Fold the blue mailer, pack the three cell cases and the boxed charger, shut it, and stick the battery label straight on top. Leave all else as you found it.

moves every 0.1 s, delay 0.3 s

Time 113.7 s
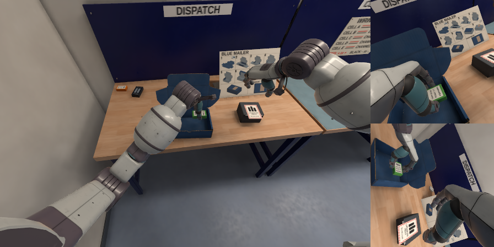C549 R583603393536588530435500576072t521512654i530604655m506604654e654580275 L518642394524597500503499400040t522473653i530413655m506412655e430640296

hold
L501500500
hold
hold
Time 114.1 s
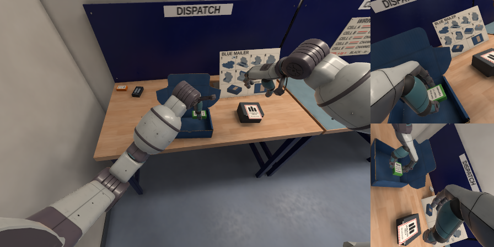C549 R583603393536588531435500576072t521512654i530604655m506604654e654580275 L518642394524597500503500400040t522473653i530413655m506412655e429640296

hold
hold
L500520500
L499541501
L499553500
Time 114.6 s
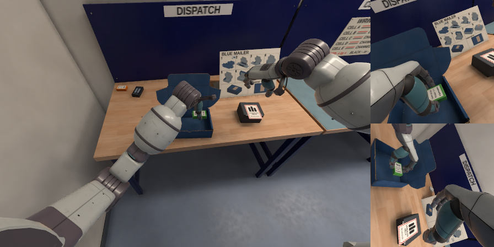C549 R583603393536588531435500576072t521512654i530604655m506604654e654580275 L518642394524597500503500400040t522473653i530413655m506412655e430640296

L499547501
L500536499
L500524499t501488498i500509499m500505499e496504491
L500511499t500496499i500503499m500502499
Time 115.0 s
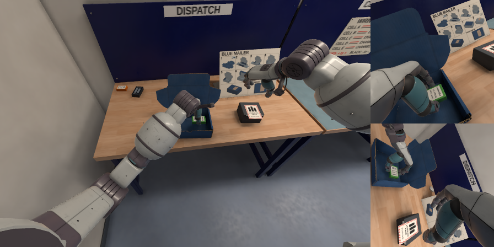C549 R583603393536588531435500576072t521512654i530604655m506604654e654579275 L518657394524597500503499400040t522473653i530413655m506412655e429644289

L500504500t500501500i500499500m500499500
hold
L500500500i500499500m500499500
Lt501500500i500499500m500499500
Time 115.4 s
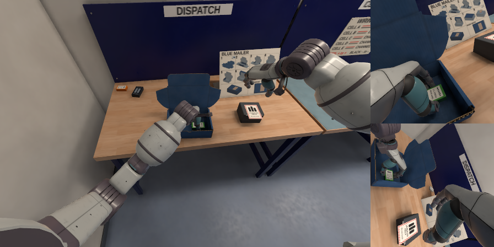C549 R583603393536588531435500576072t521512654i530604655m506604654e654579275 L518666394524597500503500400041t521474653i530413655m506412655e428645287

Lt500502500i500497500m500496500
Lt500506500i500493500m500493500
Lt500507500
Lt500503500
hold
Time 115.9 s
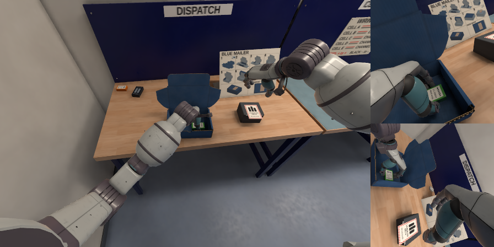C549 R583603393536588531435500576072t521512654i530604655m506604654e654580275 L518666394524597500503500400047t522476653i530410655m506409655e428645287

hold
Lt500499500
L500498500
L500493500
L500479500
L499465500
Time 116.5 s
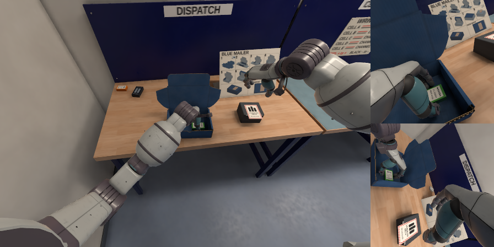C549 R583603393536588531435500576072t521512654i530604655m506604654e654580275 L518666394524597500503500400056t521480653i530404655m506404655e428645287

L496455500500499500500
L491455500500498500500t500501500i500499500m500499500e498490516
L478462502500494500500e492492511
L465472503500490500500e487495504
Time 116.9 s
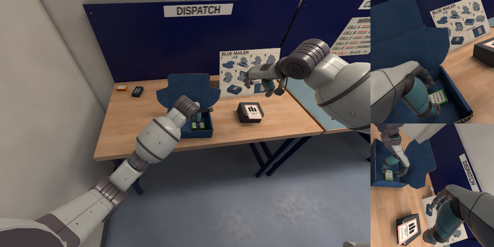C549 R583603393536588531435500576072t521512654i530604655m506604654e654579275 L517654394524597501504500400055t521480653i530404655m506404655e428643290

L454480502499487500500t500502500i500498500m500499500e484498498
L450483502499485501500t500501500i500499500e483498496
L448484502499484501500t500503500i500497500m500498500e482498495
L448485502500484501500t500501500i500499500m500499500
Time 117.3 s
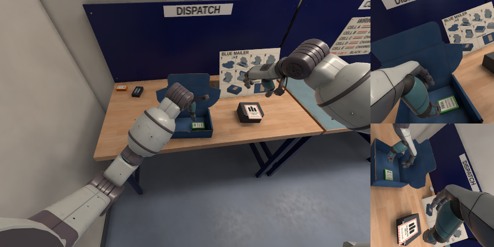C549 R583603393536588531435500576072t521512654i530604655m506604654e654580275 L505641394524597504516500401057t521481653i530403655m506403655e424641292

L448486502500484501500t500503500i500497500m500497500
L448485503500484501500t500501500i500499500m500499500
L448485503499484500500t500503500i500497500m500497500
L448485503499485501500t500501500i500499500m500499500e483494500
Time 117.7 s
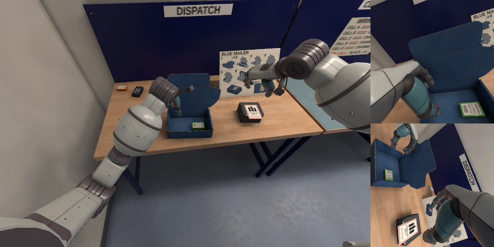C549 R583603393536588531435500576072t521512654i530604655m506604654e654580275 L483634396523597510538500407061t521483653i530401655m506401655e417641290

L448486504500484501500t500503500i500497500m500497500e482493501
L450486506500484501500t500501500i500499500m500499500
L456490510499484501500t500503500i500497500m500497500
L463492517500484501500t500501500i500499500m500499500
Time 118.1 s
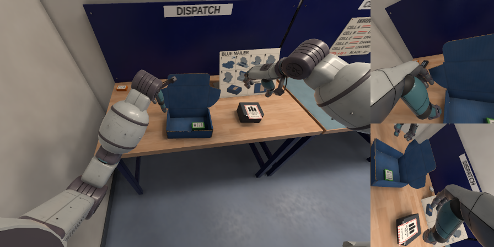C549 R583603393536588531435500576072t521512654i530604655m506604654e654580275 L462628397520597514557500418066t521485653i530399655m505399655e410639289

L473497526500484501500t500504500i500497500m500497500
L482502533500484501500t500502500i500499500m500499500
L491506541500484501500t500504500i500497500m500497500e518487528
L497510548500484501500t500501500i500499500e523484532
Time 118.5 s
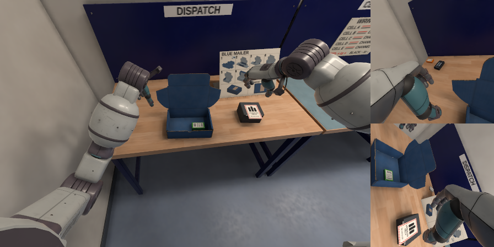C549 R583603393536588531435500576072t521512654i530604655m506604654e654580275 L446624404517597518574500433070t521487653i530396655m505397655e409636293

L501512552500484501500t500503500i500497500m500496500e528482534
L503513553501485501500m500498500
L504513553501485501500t500503500i500497500m500497500
L504512550501485501500
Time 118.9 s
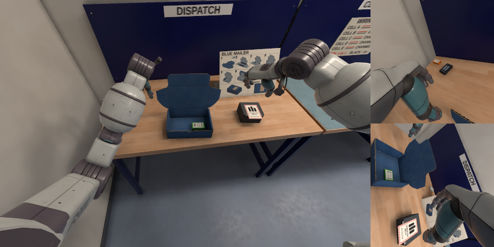C549 R583603393536588531435500576072t521512654i530604655m506604654e654580275 L443628422512597520587499451076t521490653i530394655m505394655e419630305

L503507532501490501500
L502503512
hold
hold
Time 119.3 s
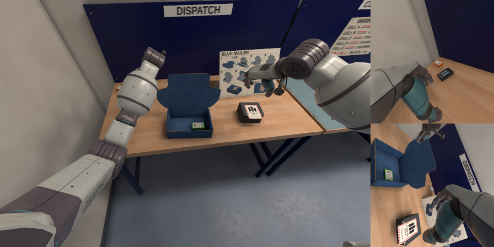C549 R582603393536588531435500576072t521512654i530604655m506604654e654579275 L444632441508597522595499469081t521493653i530391655m505391655e431621318

L500500500
hold
L501502502
L500501502
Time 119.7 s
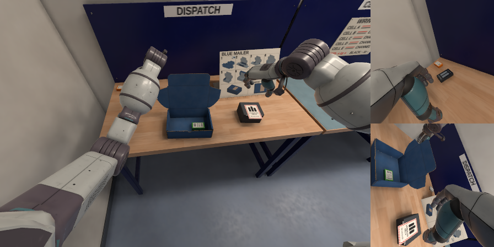C549 R583603393536588531435500576072t521512654i530604655m506604654e654580275 L444632441507597523595500469081t521493653i530391655m505391655e432621318

hold
hold
hold
hold
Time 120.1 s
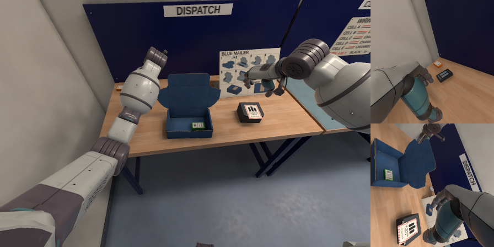C549 R583603393536588531435500576072t521512654i530604655m506604654e654580275 L444633442507597523595500469081t521493653i530391655m505391655e431621318

B503499502
B513498507
B528496515
B542493523
B553491529
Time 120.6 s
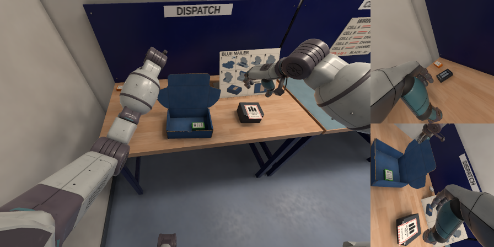C549 R583603393536588531435500576072t521512654i530604655m506604654e654580277 L444632442507597523595500469081t521493653i530391655m505391655e431621320

B561491533
B564491535
B561491534
B555492531
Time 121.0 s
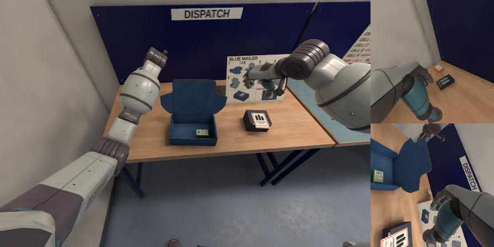C549 R583603393536588531435500576072t521512654i530604655m506604654e654580280 L444633442507597523595500469081t521493653i530391655m505391655e431621321

B546493525
B534495519
B520497511
hold
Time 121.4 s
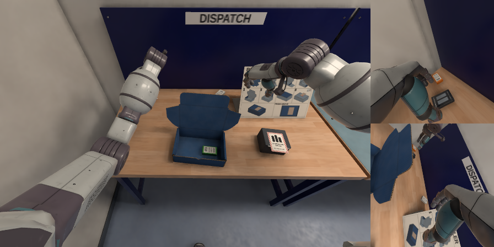C549 R583603393536588530435500576072t521512654i530604655m506604654e654579277 L444633441507597522595500469081t521493653i530391655m505391655e431621319

hold
hold
hold
hold
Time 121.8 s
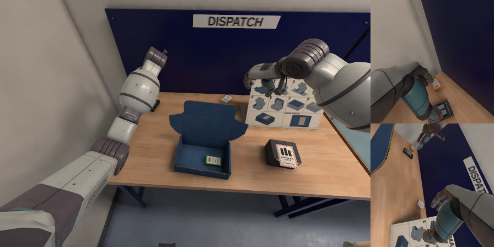C549 R583603393536588530435500576072t521512654i530604655m506604654e654579274 L444633441507597522595500469081t521493653i530391655m505391655e431621317

hold
hold
hold
hold
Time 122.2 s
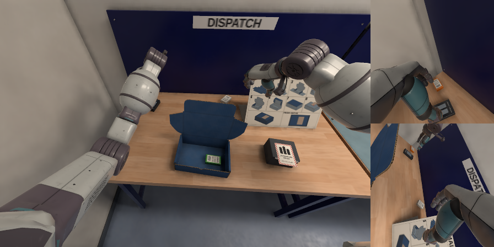C549 R583603393536588531435500576072t521512654i530604655m506604654e654580275 L444633441507597523595500469081t521493653i530391655m505391655e431621318

hold
R497514517 L501520500
R494527533 L501538500500501500500
R491535541 L502551499
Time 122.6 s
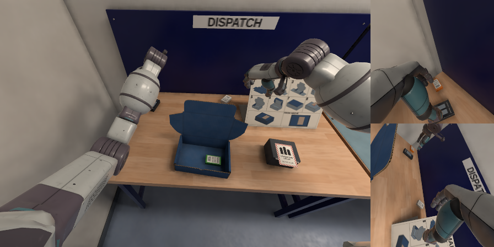C549 R583603393536588531435500576072t521512654i530604655m506604654e654580275 L444632442507597523595500469081t521493653i530391655m505391655e432621319

R491532541 L501546499500501500500
R490530540 L502541498501501500500e499511488
R491532539 L501540496
R490534539 L500532498
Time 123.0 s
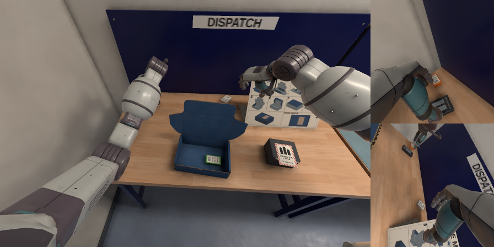C549 R580613405536589530435500576072t521512654i530604655m506604654e646587284 L445647441507597522595500468081t521493653i530391655m505391655e433626313

R491534540 L500524500t500499500i500501500m500502500
R491534540 L500519501500501500500t500495500i500504500m500505500
R492533540 L500517500t500492500i500507500m500509500
R492532539 L500510500t500489500i500510500m500510500
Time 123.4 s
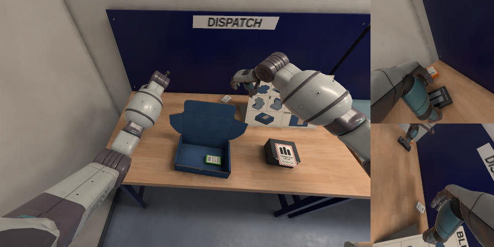C549 R576626422536589530436500576072t521512654i530604655m506604654e635593294 L445662440507597523595500468081t521493653i530391655m505391655e433630310

R492531539 Lt500489500i500511500m500511500
R491533538501501500500e468505524 L500501499t500490500i500511500m500511500
R492535537 Lt500492500i500505500m500505500
R493537531 Lt500504500m500501500
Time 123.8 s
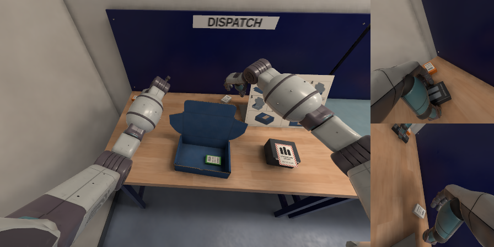C549 R573640438536589530436500576072t521512654i530604655m506604654e622597304 L445667440507597523594501467063t521484653i530400655m505400655e433630309

R494538522 Lt500497499i500504499m500502499
R497527511 Lt501490498i499508498m500504499
L500498499t501483497i499510498m500505499
L498483492500502499500e489501496
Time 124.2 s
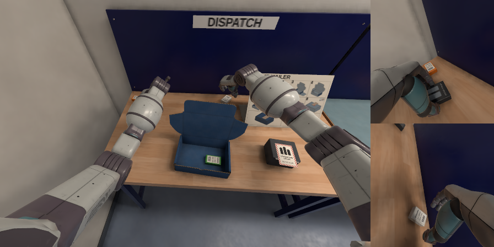C549 R570654452536589529436500577072t521512654i530604655m506604654e609600313 L445667440507597523594501467054t521480654i530406655m505406655e433631309

R500500499 L495469483500504499500t501483498i500511499m500506499e475502492
L491469469500508500500e465509480
L488480457499511500500i500512498e462517467
L485486449499513499500e459520458
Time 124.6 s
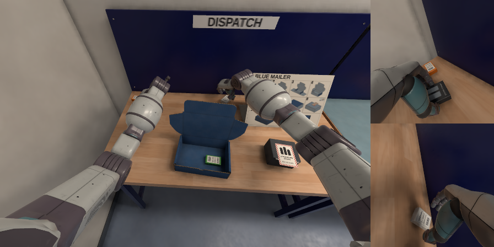C549 R570659453536588530436500577072t521512654i530604655m506604654e607600313 L444663438508597523594500465050t521478653i529408654m505407654e428631307

L484485447500513499500e457516456
L485487446499514500500e457512455
L485489445499514500500e458509455
L485489446499514499500e458506454
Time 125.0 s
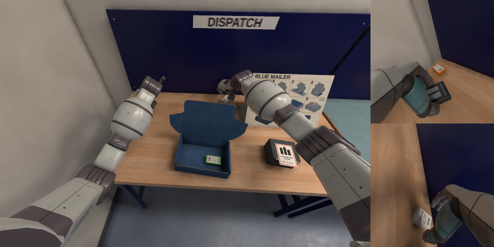C549 R570659453536588530436500577072t521512654i530604655m506604654e607600313 L440655421511597522587501451050t521478653i530408655m505408654e412638291

L485488446499514499500e458501454
L485487446499514499500e459497454
R500500500 L486488445499514500500e459494453
L488489446499514500500e460491453
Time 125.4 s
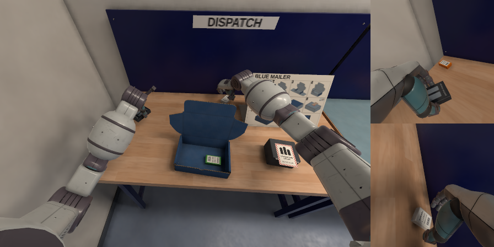C549 R570659453536588530436500577072t521512654i530604655m506604654e607601313 L435651401514597520578501437050t521478653i530409655m505408654e399641277

L491489448499514499500e462487454
L498489452499514499500
L506492458499514500500
L518495466499514500500
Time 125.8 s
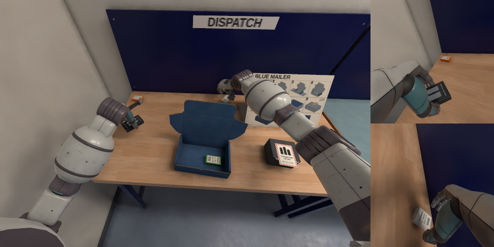C549 R570659453536588530436500577072t521512654i530604655m506604654e607600313 L429645376518597516562501422050t521478653i530409655m505408654e379637253

L530496473499514499500
L542497480499514499500
L550499485499514500500
L555499488499514500500e514508518
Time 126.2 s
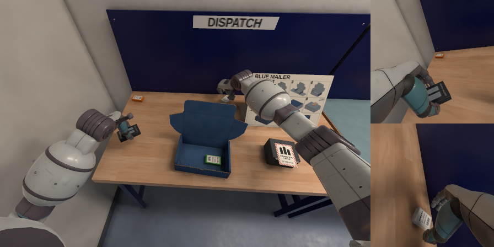C549 R570659454536588530436500577072t521512654i530604655m506604654e607601313 L433642360521597512546501411050t521478653i530409655m505408654e372634243

L556499488499514499500e516509520
L556499488500514499500
L556501488500514499500
L556500489500514499500
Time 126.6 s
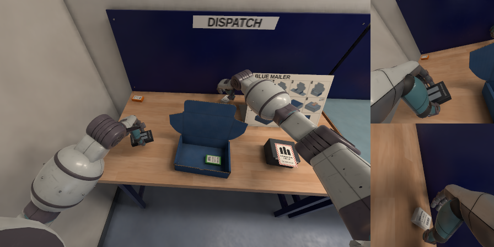C549 R570659454536588530436500577072t521512654i530604655m506604654e607600313 L454642354522597507527500404050t521478653i530409655m505408654e377638249

L555499490499514499500
L555500490499514500500
L556500490500514499500
L556500489500514499500e529507521
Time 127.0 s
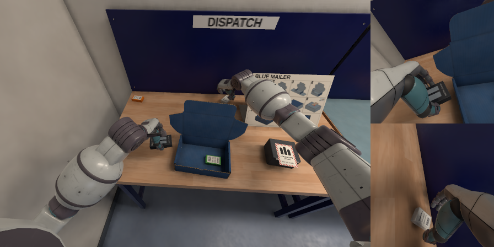C549 R570658454536588530436500577072t521512654i530604655m506604654e607600313 L477642349523597502508500400050t521478653i530409655m505408654e388643257

L552500489500513499500e527506521
L533499493500508499500e518503513
L512501497
hold
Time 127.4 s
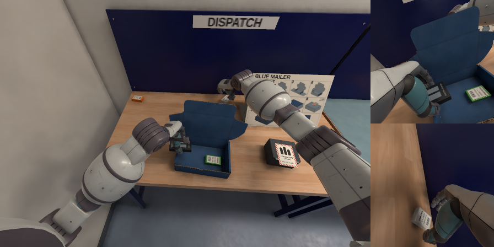C549 R570659454536588530436500577072t521512654i530604655m506604654e607600313 L500642344523597497488500401050t521478653i530409655m505408654e400646266

hold
hold
hold
R502500501 L501498500
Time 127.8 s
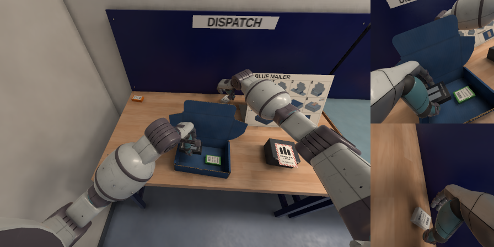C549 R570659454536588530436500577072t521512654i530604655m506604654e607601313 L506642343524597496483500401050t521478653i530409655m505408654e402646267

hold
hold
R500499500
hold
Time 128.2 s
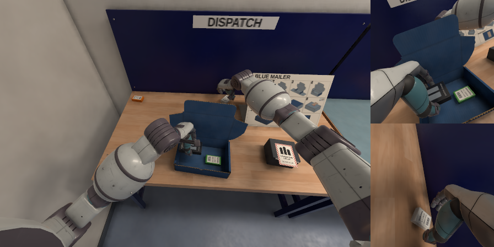C549 R570659454536588530436500577072t521512654i530604655m506604654e607600313 L506642343524597496484500401050t521478653i530409655m505408654e402646267

hold
R498510500 L502520501
R497519499i500498500m500498500 L504540502
R497525498t500504500i500495500m500495500 L503552501
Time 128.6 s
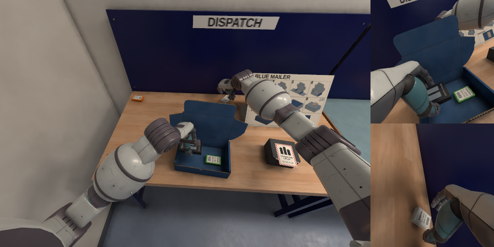C549 R570659454536588530436500577072t521512654i530604655m506604654e607600313 L506642343524597496484500401050t521478653i530409655m505408654e402646267

R499519500t500507500i500492500m500492500 L501548501
R500510501t500510500i500490500m500490500 L500537499
Rt500510500i500489500m500489500 L499526498t501487498i500508499m500504499
Rt500510500i501488500m500489500 L499513499t500496500i500503500m500501500
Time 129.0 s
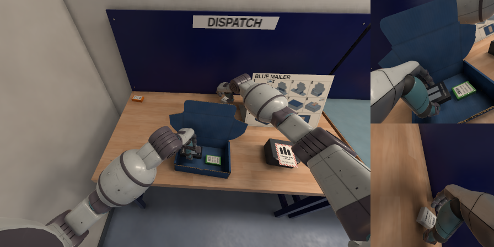C549 R569666453536588530436500577067t521514654i530601655m506601654e604603312 L507657343524597495484499401050t521478653i530409655m505408654e401648258

Rt500510500i501495500m500495500 L500505500t500501500i500499500m500499500
Rt500498500i500494500m500500499
Rt500502499i500498500m500498499 Li500499500m500499500
Rt500508498i500494499m500495499 Lt500501500i500499500m500499500
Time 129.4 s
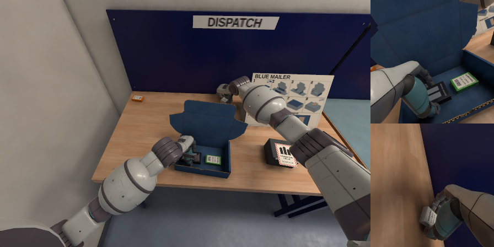C549 R569668454536588530436499577044t521524654i530589655m506589655e604604313 L507666343524597496484500401051t521479654i530408655m505408655e400649255

Rt501516497i500491498m500493499 Lt500503500i500497500m500497500
Rt501516497 Lt501506500i500493500m500493500
Rt501517497i500489498m500492498
Lt501502500
